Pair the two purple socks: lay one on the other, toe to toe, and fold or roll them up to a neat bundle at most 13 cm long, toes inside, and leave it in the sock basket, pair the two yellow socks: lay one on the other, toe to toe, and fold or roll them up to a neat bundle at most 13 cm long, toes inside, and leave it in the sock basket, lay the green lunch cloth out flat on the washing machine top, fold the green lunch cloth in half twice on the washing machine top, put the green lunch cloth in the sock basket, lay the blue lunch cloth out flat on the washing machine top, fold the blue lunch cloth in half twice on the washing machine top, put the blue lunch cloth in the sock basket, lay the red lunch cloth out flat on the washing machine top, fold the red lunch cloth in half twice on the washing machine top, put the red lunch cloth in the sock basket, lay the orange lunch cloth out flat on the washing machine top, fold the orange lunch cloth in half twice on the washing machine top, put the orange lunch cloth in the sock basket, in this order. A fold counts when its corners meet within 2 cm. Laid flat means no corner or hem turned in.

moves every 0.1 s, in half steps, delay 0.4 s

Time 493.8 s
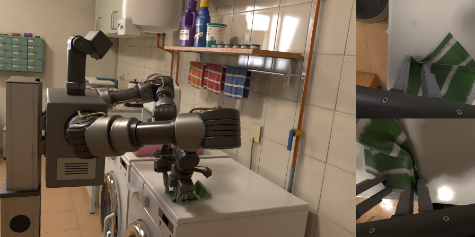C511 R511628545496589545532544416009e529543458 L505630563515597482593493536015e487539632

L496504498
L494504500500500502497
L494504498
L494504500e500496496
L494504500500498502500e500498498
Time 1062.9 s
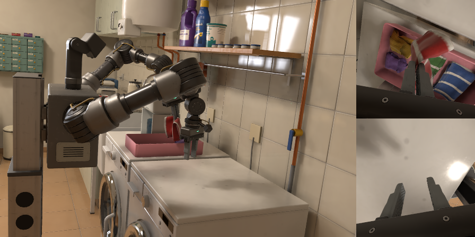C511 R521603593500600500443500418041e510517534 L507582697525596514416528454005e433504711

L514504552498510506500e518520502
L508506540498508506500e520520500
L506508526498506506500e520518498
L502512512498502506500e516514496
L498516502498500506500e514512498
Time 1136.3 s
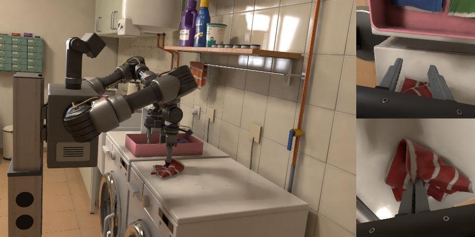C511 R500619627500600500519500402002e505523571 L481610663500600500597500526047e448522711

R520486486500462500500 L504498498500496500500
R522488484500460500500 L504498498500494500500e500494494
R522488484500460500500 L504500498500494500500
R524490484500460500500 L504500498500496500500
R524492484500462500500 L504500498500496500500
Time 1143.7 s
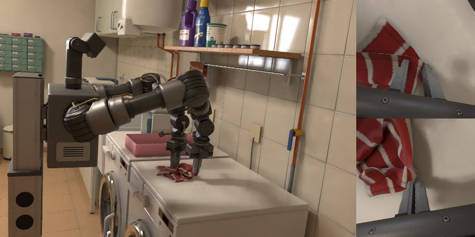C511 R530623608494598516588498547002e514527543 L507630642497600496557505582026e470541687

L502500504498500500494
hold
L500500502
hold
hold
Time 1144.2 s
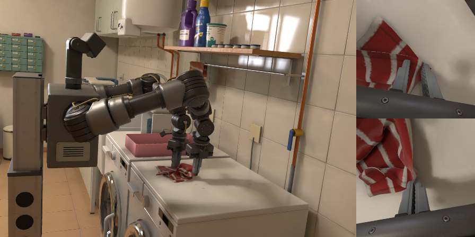C511 R530623608494598516588498547002e514527543 L508630643496600494557507582022e470541688

hold
L500500500498500502500
L502500502498500502493
L502500504496500504500
L502500504496500504500
L504500504496500502497
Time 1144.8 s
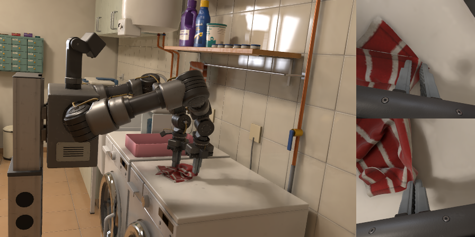C511 R530623608494598516588497547002e514527543 L508630643496600493557508582016e469541688

L504500504496500502500
L502502504500500500504
L502502504502500498495
hold
L500500502502500498500
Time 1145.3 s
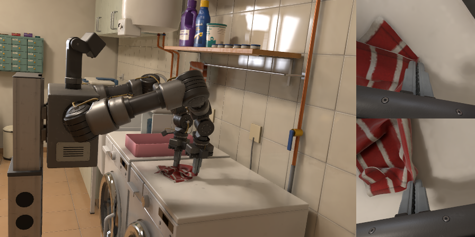C511 R530623608494598517588497547002e514527543 L509630644493599490557512582003e469542689

hold
L500500502502500500500
hold
hold
hold
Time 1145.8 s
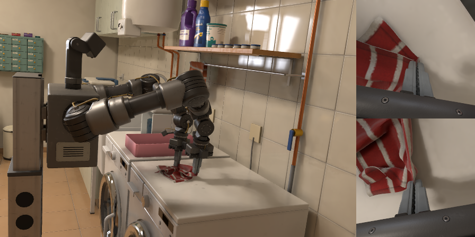C511 R530623608494598517588497547002e514527543 L510630645494599491557510582003e469542689

R498498500 L500498502500502498500
R498494500 L500494502502506498500
R496490500498502500500 L498486504504510498500
R494486500498504500500 L496480504506514496500
R492482500498504500500 L496474506506518494500
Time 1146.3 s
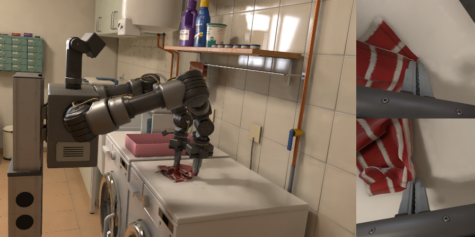C511 R530623608494598516588498547002e514527543 L510630645494600492557510582003e469542689

R492480500498504498500 L496470506506520494500
R492478500496504500500 L496468506506522496500
R490478500496504500500 L496468506506522496500
R490476498498506500500 L494468504504522496500
R488478498498506500500 L492468504502518498500
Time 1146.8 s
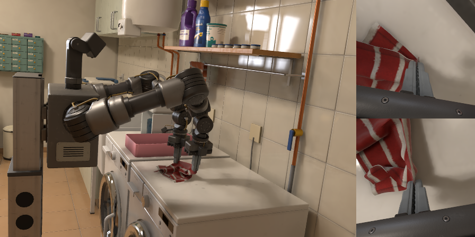C511 R528620608495599515590498544002e513525543 L509625646498600497567504574003e468536689

R488476498498504500500 L492468504502518498500
R488476498498504500500 L490468504500516500500e486468502
R486474498498504500500 L488468502498516500500
R484472496496504500500 L486466502498516500500
R482470494496504500500 L484464500498516498500
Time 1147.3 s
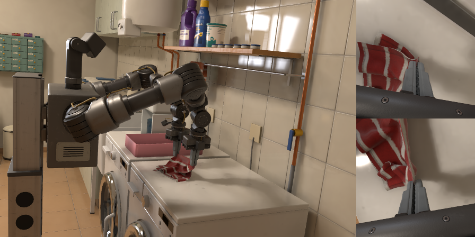C511 R526614608495599513591499540002e511521543 L508617647500600500579500561003e465529689

R480468494498506500500 L484464500498516498500
R480470494498504500500 L482464500498514500500
R480468494498504500500 L480464498498514500500
R480468492 L480464498498512500500
R478466492498502500500 L480464500498510500500
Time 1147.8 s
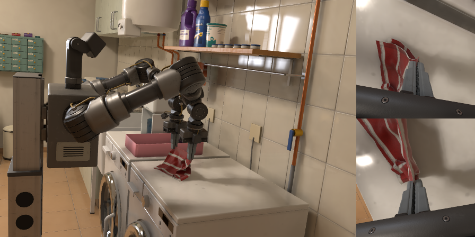C511 R522608607496599511593499537002e509517542 L505609647501600498586500550003e462524690

R476466492 L478464498500508500500e476464500
R474464490 L476460496500506500500e470452494
R470458488498500500500 L472458492500506500500e470456498
R466456486 L470454492e472464504
R466456488496500500500 L468456492498504500500e472470506
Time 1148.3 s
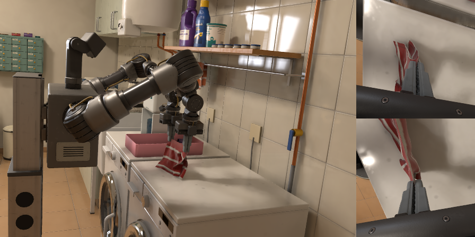C511 R516599606497599510594500535002e505510539 L499599647501600496592500540003e456516693

R468456488 L468458494498504500500
R470460488e474468488 L472462492500504500500
R474466490 L476466492500504500500
R482476490 L482474494
R488484494 L488484498
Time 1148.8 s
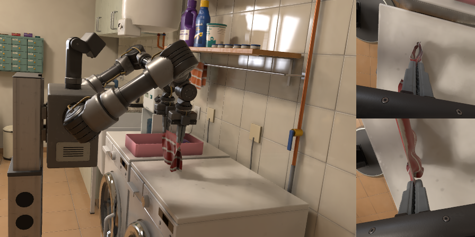C511 R508588603497600509594500535002e500503536 L492588644502600495593500536003e449507694

R494492498 L494494500
hold
R500500498
hold
hold
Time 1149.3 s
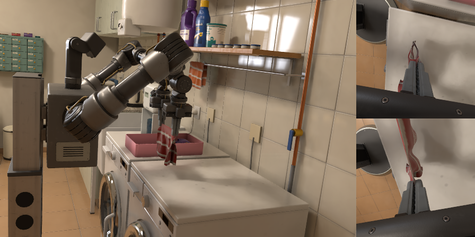C511 R503582602497600509594500535002e497499533 L488582643502600495594500535003e446503694

L500500502
hold
hold
hold
hold
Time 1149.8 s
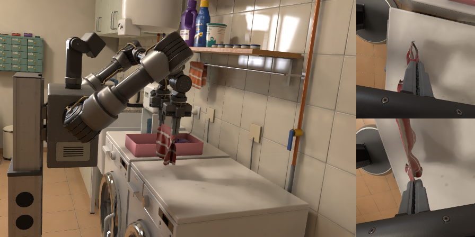C511 R503582601497600509594500535002e496499533 L488582643502600495594500535003e446503694

hold
hold
R494502496 L494500500
R488502494 L486502496
R476502490498500500500 L474502492500500502500
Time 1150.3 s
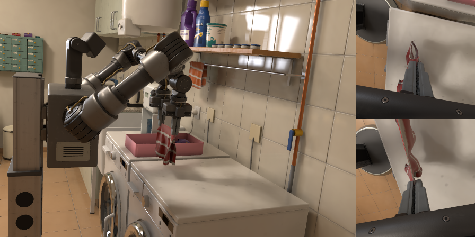C511 R503582601497600509594500535002e496499533 L488582643502600495594500535003e446503694

R468502486498500502500 L466502490
R460502484 L458502488500500504500
R456504482498500504500 L456504484498500504500
R456504482 L456506484
R458506482498500504500 L458506486498500504500
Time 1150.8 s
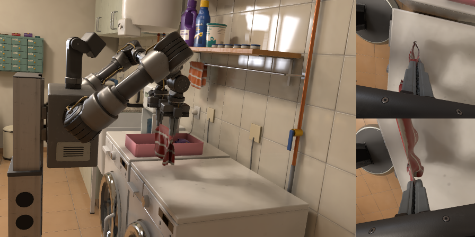C511 R499583600496600508594501534002e496498532 L484583642501600495594500534003e445503695

R460508484498500504500 L458508486500500506500
R460512484498500504500 L458510486500500506500
R460516484498500506500e500502494 L458516486498500506500e500502502
R458520482498500506500 L458520486498500506500
R460524484498500506500 L460524486498500506500
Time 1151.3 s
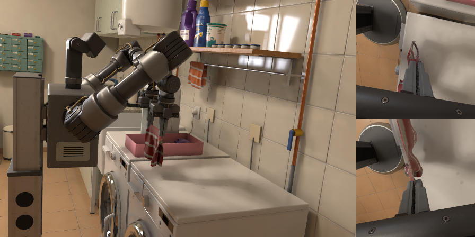C511 R489584596494600507594503534002e496498529 L474584638499600493594503534003e444503697

R464526486498500506500 L464526488498500506500
R472528488496500506500 L470528490498500506500
R482528492498500506500 L480528494498500506500
R488530494498500506500 L488530496
R494532496 L494532498498498504500
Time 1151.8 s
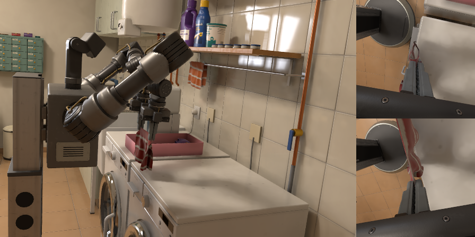C511 R479589592490599506594507534002e497500528 L463589634495600492594508534003e445505698

R498532498498498504500 L496534500498500504500
R498534498498498504500 L496534500500500506500
R498532498 L498532500500500504500
R500528498498500502500 L500528500
R504522500 L504524502500500502500
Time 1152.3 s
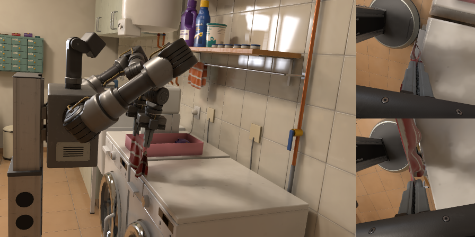C511 R476596591486599504593512534002e501504530 L460596633491599490593512534003e450510698

R510518504498500502500e508510508 L510518506
R520516506e508510504 L520516510500500502500
R530514510500500502500e508512504 L528514512
R538512512 L536512514
R538510512 L536510516500500502500
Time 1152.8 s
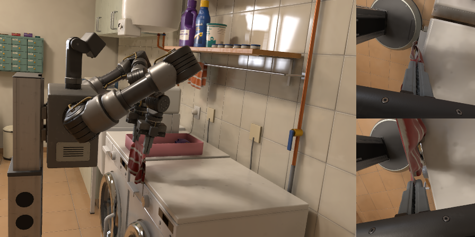C511 R476602591484599503593514534002e504508533 L461602633489599490593514534003e453515698

R526508508 L524508512
L510504506
R502500500498500500500
hold
R500500498
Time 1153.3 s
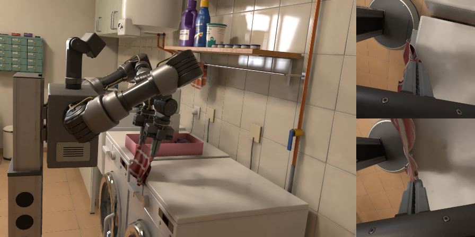C511 R484605594483598504593515534002e506512534 L469605636487599490593515534003e455518699

R502502500 L502502502
R514506504 L514506506
R528510508500500502500 L528510512
R536514512 L534514514500498502500e506508500
R536514512 L534514514e506508498
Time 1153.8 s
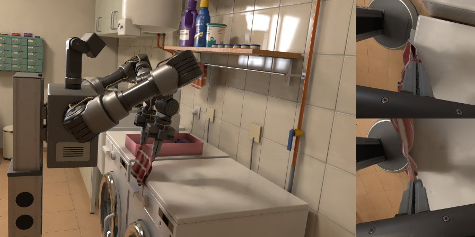C511 R485605595483599503593515534002e506512535 L469605636488599490593515534003e455518699

R534514512498500502500 L534516514500500502500e506508500
R532514510 L532514514
R534516512 L532516514500500502500
R534516512 L534516514
R534516510500500502500 L534518514498500502500
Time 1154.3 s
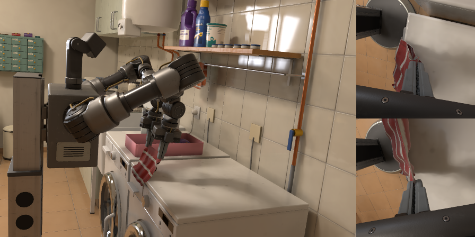C511 R492608597482598503593516534002e508514536 L476608639487599490593516534003e456520699

R534516510 L532516512
R534518510498500502500 L532516512500500502500
R532518510498500502500 L532516514
R532518510 L532518514500498502500
R534518512498500502500 L532520514500498502500
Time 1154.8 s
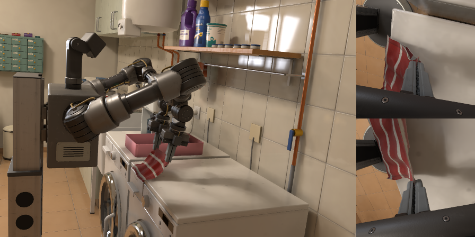C511 R501612600480598503592518534002e510518540 L485612642485598488592518534003e459524698

R534520512 L532520514500500504500
R534520512498500502500 L534520514
R532520510500500502500 L532522514500500502500
R532520510500500502500 L532522512500500502500
R530520510500500502500 L528520512
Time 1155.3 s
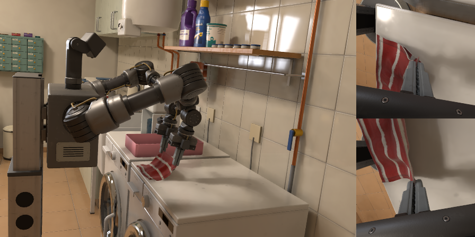C511 R509616603478598501592520533002e512522545 L493616645483598488592520534003e462528695

R526520510 L526520512500500502500
R524520508498500502500 L522520512
R522522506 L520522510500500502500
R520522506 L520520508
R520522506 L520522508500498502500
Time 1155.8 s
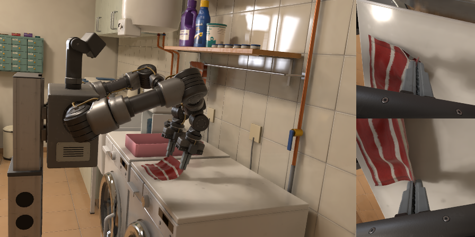C511 R516620606476597501592522533002e513526549 L500620647481597487592522533003e465531692

R518520504500500502500 L516522508
R516518504 L514520508
R512514504 L510514506500500500500
R508510502 L508510504
hold
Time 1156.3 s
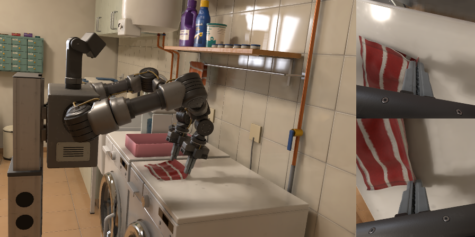C511 R521626608475597500591523533002e514531554 L505626649480597487591524534003e468536688

hold
hold
hold
hold
R502502498500500500510 L500502502500500500510
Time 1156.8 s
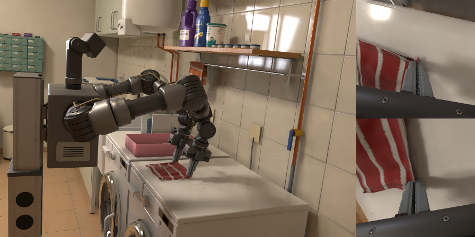C511 R523628609475597501591524533002e514533556 L507628650480597486591524533003e469537687

R504502500500500500512 L502500502500500500512
R506500502 L504500502
R506498502500500498507 L506498502502500498507
R506498502 L506498502
R506496502500500496507 L506498502502500498507e498488494
R506496502 L506496502502500498500e498490496
R504496502502500496503 L504496502502500496503
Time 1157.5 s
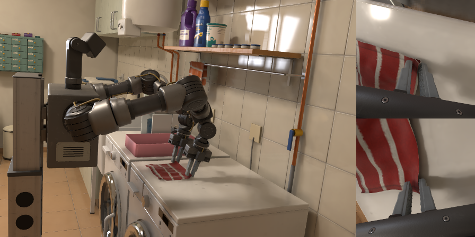C511 R523628609475597501591524533014e514533556 L508628651480597486591524533015e469537687

R502494502502500496500 L504494500
R500490502502500496503 L502490500500500496503
R500486500502500494500 L500486500502500496500
R502484500502500494503 L500484502502500494503
R502480500502500494500e492478492 L500482500
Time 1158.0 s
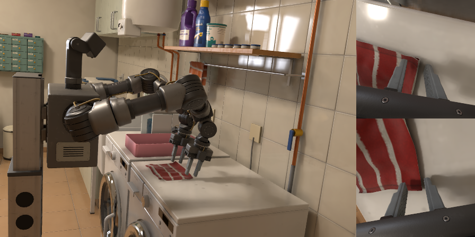C511 R525627609477597501592521533031e514532556 L509627651482598488592521534032e469536686

R500480500502500494503 L502480500502500496503
R500480500 L500480500502500494500
R500484500 L500482500502500494500
R502486500500502498500 L498484500502504494500
R502486502498506498500 L496486498502508494500
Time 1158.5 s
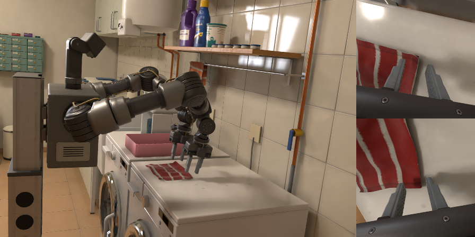C511 R525623609482598503593516534040e512527554 L510624651486598489592517534041e467533688

R502486502496512500500 L492484494502512494500
R502486502496518500503 L488484492504518492503
R504488502494524498500 L482484490504524492500
R506488502492528498500 L480484488504530492500
R506488504492532498500 L478484486504534492500
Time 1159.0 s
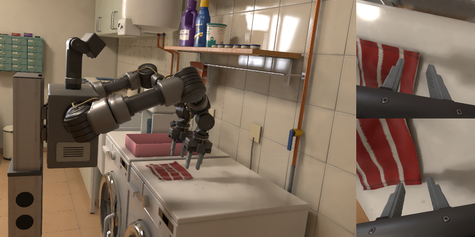C511 R526620609485599503594514532040e512525553 L509620651490599491594512532041e465530689

R506488504490536498500 L476486486504536492500e488468494
R506488504490536498500 L474486484504538492500
R506490504490538498503 L474486484506538492500
R504492504490538498500 L474490482504538492500
R504492504490536498500 L476492482504538494503
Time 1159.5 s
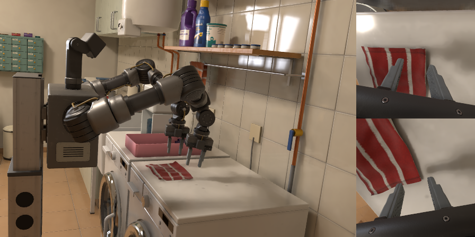C511 R527616610486599501598514510043e511524555 L505616648496600496599504511044e463524689

R502492504492534498500 L478494484504536494500
R500494504492534498500 L480494484504534494500
R500496504494532498500 L482496482504532496500
R498496504494532500500 L484498480504532496500
R498496506494532500500 L486500478504534496500
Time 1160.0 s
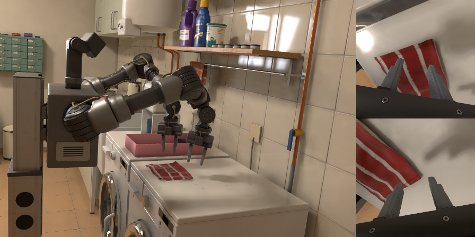C511 R528614611487599497597512477046e510525559 L499613644502600500597498478044e460517688

R496498506494534500500 L486500476506536496500e498484474
R496498508494536498500 L486498472506536496500e498484470
R496498508494536498500e494498510 L486498470506536496500e500486470
R494496508494536500500e492490514 L488498468506536496500e502488472
R494496510494536500500e494494512 L488500470506536496500e502490468
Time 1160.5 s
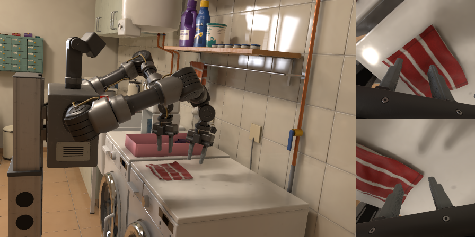C511 R528613612486599495584509447046e510526562 L494612639508600503585495447047e459513683

R496498510494536500500 L490500470506536496500e502490470
R496500510496532498500 L490500470506534498500e500492470
R496498508496530498500e496500508 L492498470504530498500e500492472
R496498508496526500500e494494508 L492500474504526498500
R496498508496522500500e494494508 L494498478504522498500
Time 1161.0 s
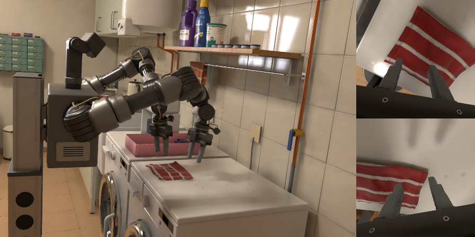C511 R527612615485599494563505423046e509526565 L491612632513599505563496423047e459510675

R496500506496520500500 L494500482504520498500
R498500504498514500500 L496500486502514500500
R500498502500508500500 L498500492502508500500
R500500502500504500500
R498500500
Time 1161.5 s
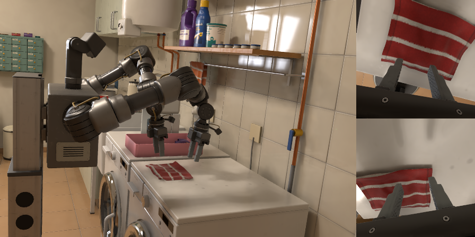C511 R526612617484599494543501410046e508526567 L489612625516599506543499410047e459509669

hold
hold
hold
R500502498 L502502494
R500504496 L504506488500502500500
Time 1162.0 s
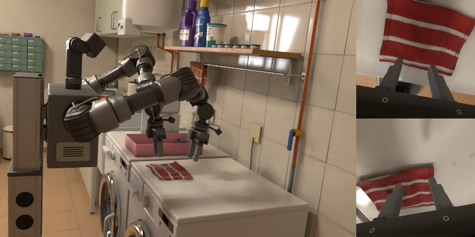C511 R526612617484598494537501407046e508526567 L489612624516598506538500408047e459509668

R498510492500500502500 L508512478500502502500
R498514488500502504500 L514516470
R496518484500502506500 L518520464502502504500
R496516484 L520520460
R498510490502500504500 L514514472e520532480
R500504496 L506504490500500500500e522540510
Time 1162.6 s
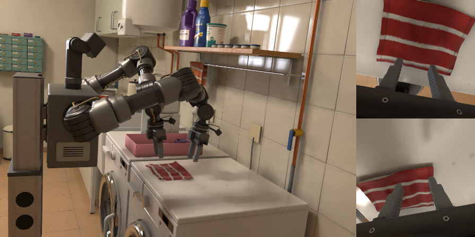C511 R525613616483598494537501407046e509527566 L490613621515599506537500407047e461511664

R500500500500500500500 L500500502e524546528
R498500502 L500500502e524548524
R498506496500500502500 L506508484e518536494
R496516486500502504500 L516518464502502502500e512522462
R496522480500502506500 L522524452504502504500
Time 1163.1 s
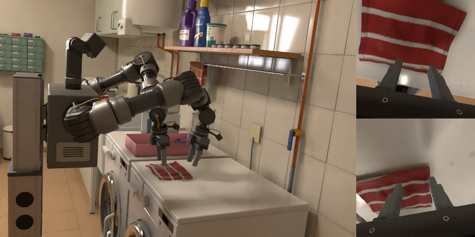C511 R525616613480598495536503407046e511529563 L493617614514599507536502407047e467519661

R496522480500502506500 L522526452502502504500
R498518484 L520522460502502504500
R498516488500502504500 L518518466
R496512490 L512514474
R498508492 L508510482500500500500
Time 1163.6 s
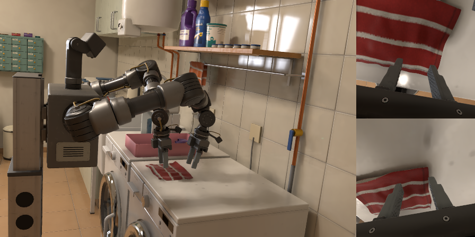C511 R524618612478597495536503407046e512531561 L496620609512599508536503407047e470525656

R498502496502500502500 L504504490
hold
R500500500500500500500 L500500500
R500500500
hold
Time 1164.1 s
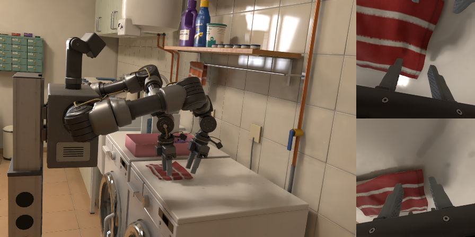C511 R524622608475597495535505406046e514534558 L500624600510599509535505406047e471530646

R500500500
R500506500 L500504500
R500512500 L500510500
R498518500 L500516500
R500522500 L500518500
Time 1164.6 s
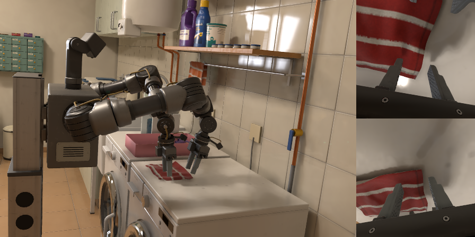C511 R524622608474597496534505406046e514534558 L500624600510599509535505406047e471530646

R500522500 L500518500
R500520500 L500516502
R500516502 L500514502
R500512500 L498510500
R500510500 L498508498
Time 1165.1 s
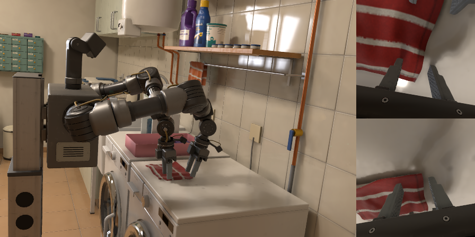C511 R524627608474597496534505406046e515537558 L500628600510599509535505406047e472533646

R498506500500500500496 L498504500500500500496
R498502502 L498502502
R498500506502500500491 L498500506502500502491
R498500506 L498500506
R498500506502500500494 L498500506502500500494
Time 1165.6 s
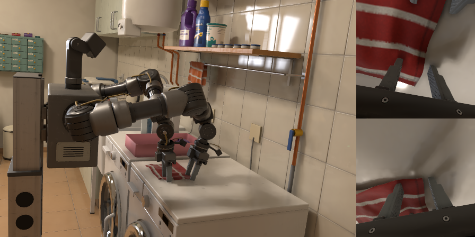C511 R524630608474597496534505406046e516539558 L500631600510599509535505406047e472535646

L498500506502500500500
R498500506502500502496 L498500506502500500495
R496498506 L498500506
R496498506502500502495 L498500506502500502496
R498500506504500500500 L498500506504500502500
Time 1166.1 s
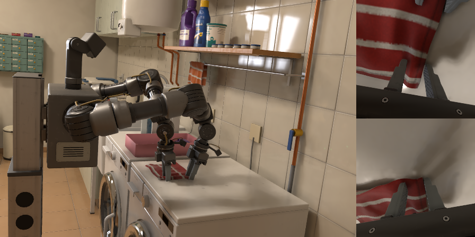C511 R523630609474597497535506406031e516539558 L499631602509599510535506406032e472534646

R498500506504500500495 L498500504504500502495
R498500504504500502500 L498500504504500502500
R498500504504500502500 L498500504
L498502504502500500500
hold
